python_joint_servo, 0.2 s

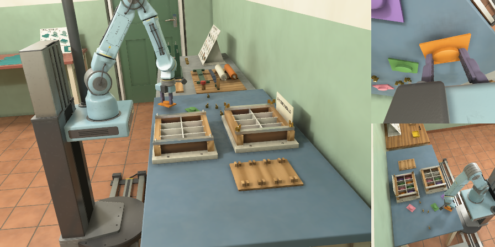R joints -19 26 -14 140 19 18 114, 387 40 47, 1 0 -100, -71 71 0, 45. Torso joints 530. Base. Camera 404 -1569 603, 3 92 -39, 100 -6 -7
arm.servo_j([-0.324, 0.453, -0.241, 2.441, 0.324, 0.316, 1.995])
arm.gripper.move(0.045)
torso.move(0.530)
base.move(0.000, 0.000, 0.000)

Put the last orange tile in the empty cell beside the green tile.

arm.servo_j([-0.322, 0.399, -0.290, 2.433, 0.250, 0.391, 1.957])
arm.gripper.move(0.036)
